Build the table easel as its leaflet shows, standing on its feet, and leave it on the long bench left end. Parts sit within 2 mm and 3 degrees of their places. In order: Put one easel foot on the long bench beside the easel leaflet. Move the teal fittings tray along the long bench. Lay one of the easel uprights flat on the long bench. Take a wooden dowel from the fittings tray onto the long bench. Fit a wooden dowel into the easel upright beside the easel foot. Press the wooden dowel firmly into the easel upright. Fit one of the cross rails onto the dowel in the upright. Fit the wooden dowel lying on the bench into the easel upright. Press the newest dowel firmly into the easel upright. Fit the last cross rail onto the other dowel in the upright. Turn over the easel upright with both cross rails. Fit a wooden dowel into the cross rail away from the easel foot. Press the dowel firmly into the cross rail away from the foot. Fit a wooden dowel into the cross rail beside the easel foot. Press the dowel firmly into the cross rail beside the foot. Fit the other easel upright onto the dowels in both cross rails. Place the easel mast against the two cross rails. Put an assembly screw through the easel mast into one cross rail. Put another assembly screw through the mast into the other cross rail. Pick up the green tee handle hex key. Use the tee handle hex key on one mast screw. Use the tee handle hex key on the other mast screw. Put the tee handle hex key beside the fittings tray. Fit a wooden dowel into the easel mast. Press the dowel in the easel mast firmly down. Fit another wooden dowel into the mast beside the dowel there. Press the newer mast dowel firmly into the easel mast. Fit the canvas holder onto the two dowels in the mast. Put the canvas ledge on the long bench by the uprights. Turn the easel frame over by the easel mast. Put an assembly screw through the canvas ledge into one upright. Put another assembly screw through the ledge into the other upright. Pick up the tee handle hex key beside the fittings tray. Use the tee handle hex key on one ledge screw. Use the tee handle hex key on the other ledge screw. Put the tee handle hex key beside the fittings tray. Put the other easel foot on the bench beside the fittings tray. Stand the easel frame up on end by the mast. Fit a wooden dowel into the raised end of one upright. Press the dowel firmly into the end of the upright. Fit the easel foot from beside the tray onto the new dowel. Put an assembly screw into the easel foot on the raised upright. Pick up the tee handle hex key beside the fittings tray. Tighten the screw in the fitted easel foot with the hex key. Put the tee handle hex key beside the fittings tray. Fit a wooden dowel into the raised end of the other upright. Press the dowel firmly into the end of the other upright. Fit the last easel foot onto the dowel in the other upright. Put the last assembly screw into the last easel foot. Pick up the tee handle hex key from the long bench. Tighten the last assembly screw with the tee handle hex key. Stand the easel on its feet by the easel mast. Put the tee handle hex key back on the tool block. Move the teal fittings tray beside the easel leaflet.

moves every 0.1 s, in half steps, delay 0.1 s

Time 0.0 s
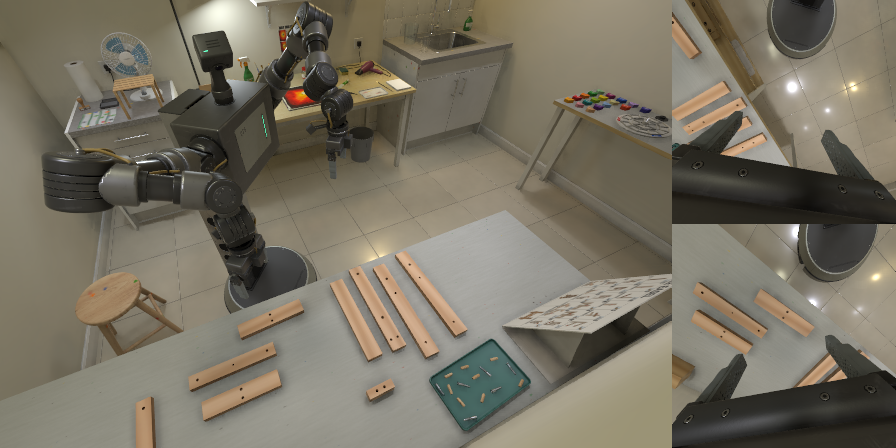C546 R440675368500600500528500596110e384581357 L499653463500600500528500596110e481563525

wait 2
R500500498500498498500
R501500496501496496500
R499502492501494494500
R500504490502492490500
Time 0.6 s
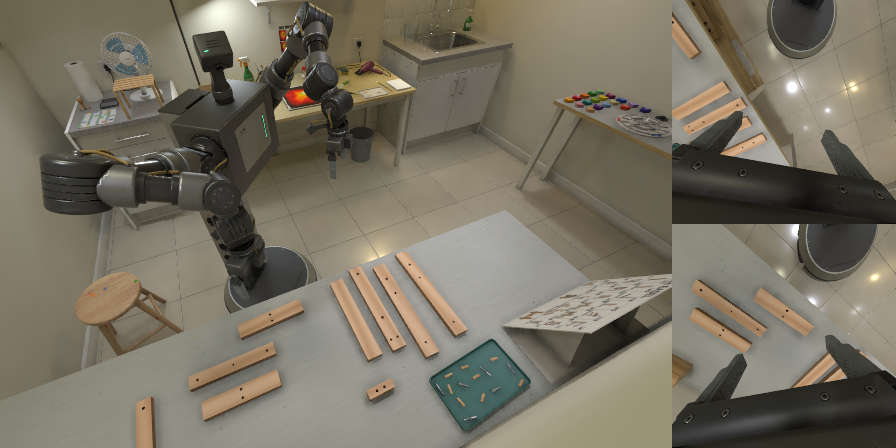C546 R440675367502600500527499596110e383582357 L499653463500600500528500596110e481563525

R502506488500488486500
R504508487501484484500
R506510487501482482500
R512514488500478480500
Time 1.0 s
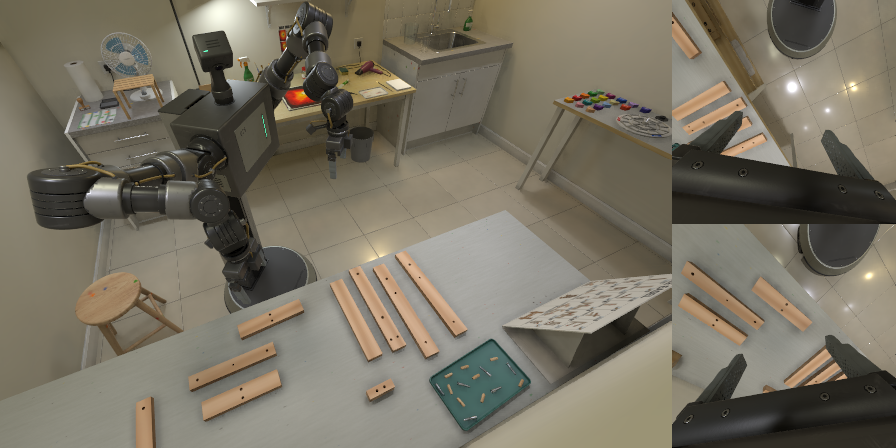C546 R441677364513599503516495599110e374590354 L499653463500600500528500596110e481563525

R518516491498474477500
R523520494498470477500
R531522499496466475500e469578480
R540522505495464473500e478592478
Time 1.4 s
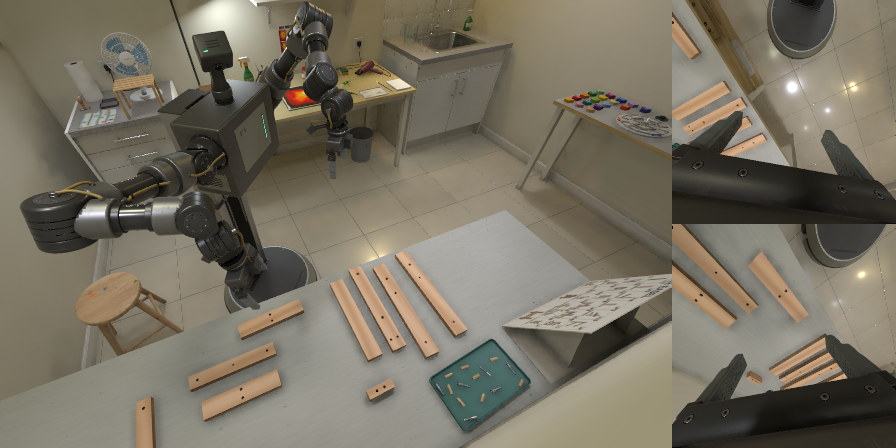C546 R445680363526597505498495600110e368599351 L499653463500600500528500596110e481563525

R551522511493460470500e488600478
R562520519489456470500e505594481
R572516529485452471500e524592480
R581510537483448471500e538588480
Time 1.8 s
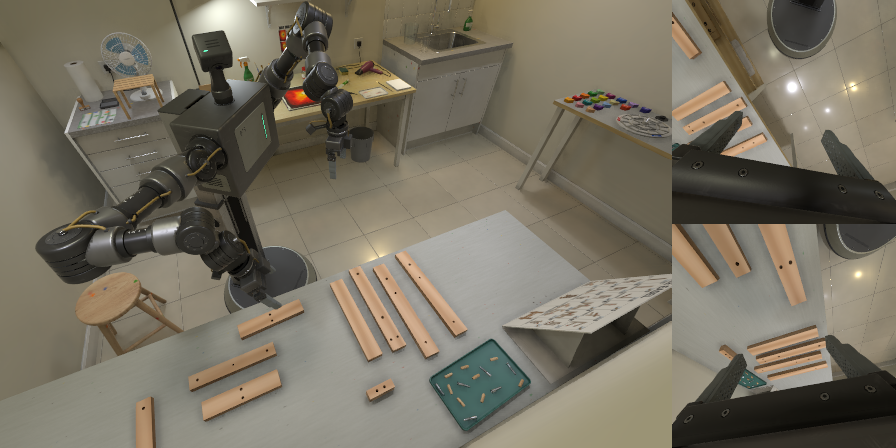C546 R457685366544589510466506594110e367622346 L499653463500600500528500596110e481563525

R590502544479446468500e552586483
R596494552475444467500e566580485
R599484558471444468500e579558488
R602474565465442467500e589542491
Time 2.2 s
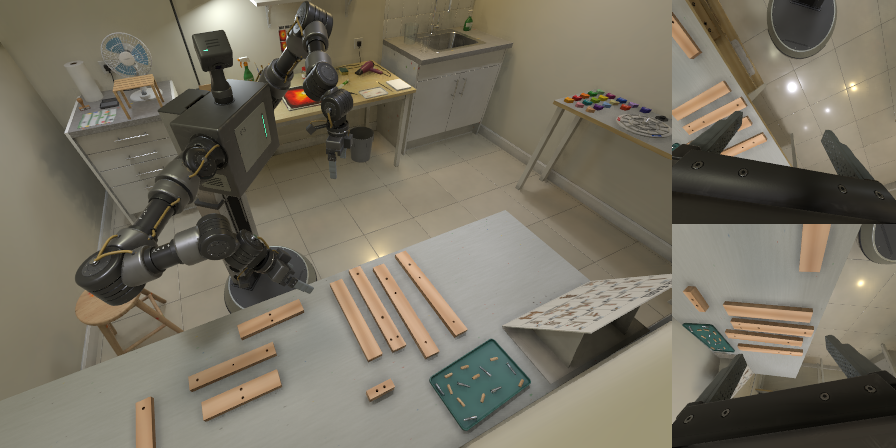C546 R473685374556581516440526575110e376635344 L499653463500600500528500596110e482562525

R603464571461442467500e600534498
R600454577459442466500e605520503
R592450575457444468500e603504506
R583446572455448470500e600490510
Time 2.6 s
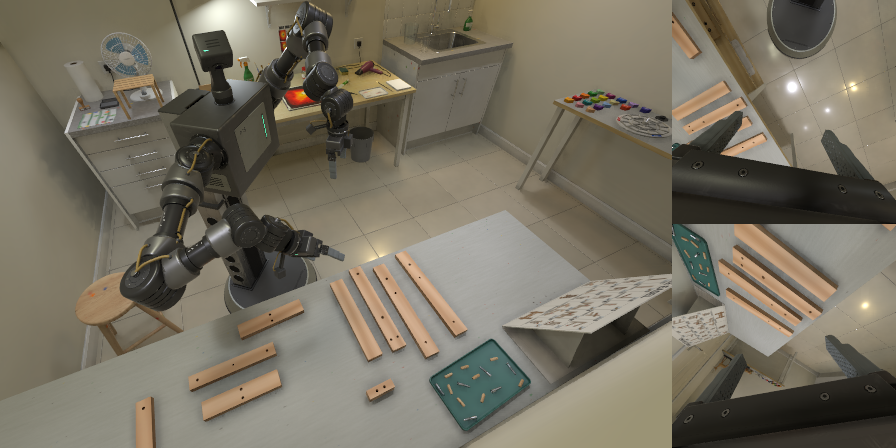C546 R495676391567572521426560531110e400642343 L499653463500600500528500596110e482563525

R575442570454452472500e594478511
R567440571452454471500e591468516
R559442567454458474500e584464519
R550444562456462476500e574460519
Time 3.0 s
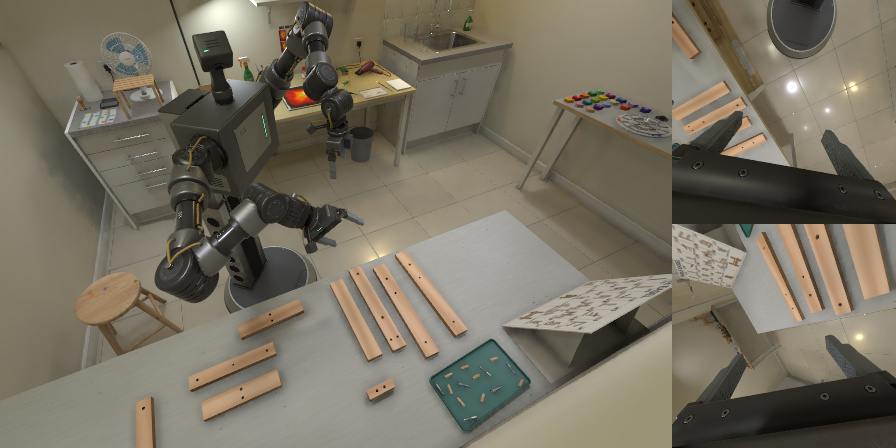C546 R507666403572565522435575491110e415638346 L499653463500600500528500596110e481562525

R541448554459468478500e566458520
R534450547461472479500e555456520
R527458541467476482500e545460520
R522466534472480485500e534468516
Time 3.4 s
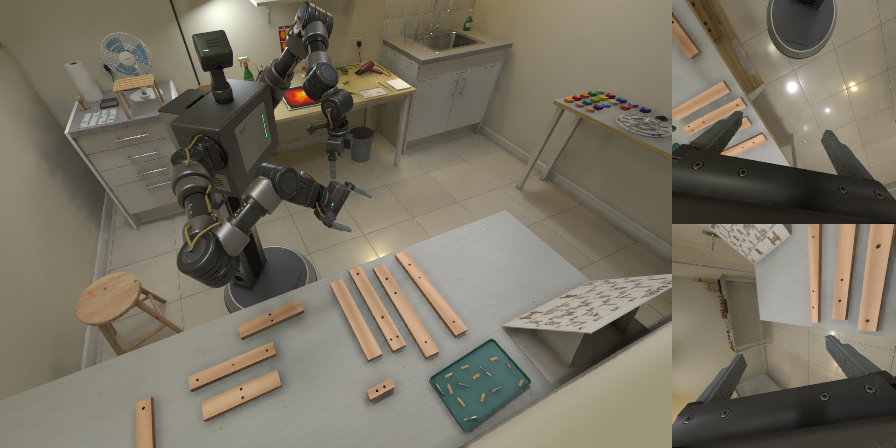C546 R516655414578560520454576453110e430628351 L499653463500600500528500596110e482562525

R517472527477484490500e528470515
R511478518483488493500
R506488511489494494500
R503494505494498497500
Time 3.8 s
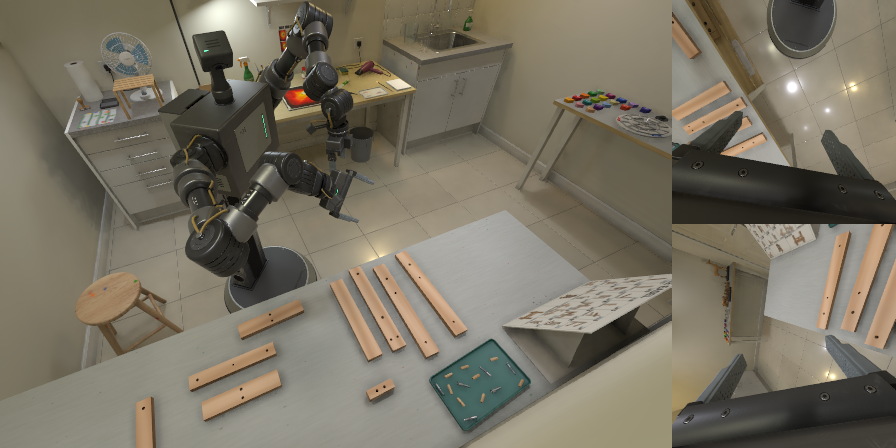C546 R519651418579558519463571440110e434624353 L499653463500600500528500596110e482563525

hold
hold
hold
R500498500 L500496502
R498486500e498486500 L500484502e500486502
